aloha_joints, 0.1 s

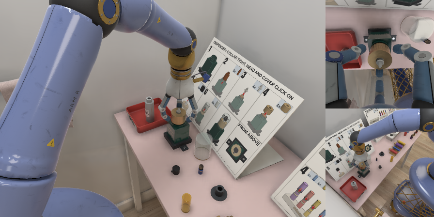R joints -45 42 -8 84 7 54 150, 471 341 122, 0 0 -100, -43 -90 0, 61, tips 0 -39 146, 33 19 146, -34 19 147. Torso joints 505. Base. Camera 223 -201 641, 26 72 -64, 94 -34 -1
[-0.789, 0.728, -0.148, 1.475, 0.127, 0.947, 2.617, 0.43, 0.000, -0.039, 0.146, 0.033, 0.019, 0.146, -0.034, 0.019, 0.147, 0.505, 0.000, 0.000, 0.000]

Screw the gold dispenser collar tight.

[-0.766, 0.726, -0.112, 1.472, 0.097, 0.948, 2.480, 0.43, 0.000, -0.039, 0.146, 0.033, 0.020, 0.146, -0.034, 0.019, 0.146, 0.505, 0.000, 0.000, 0.000]
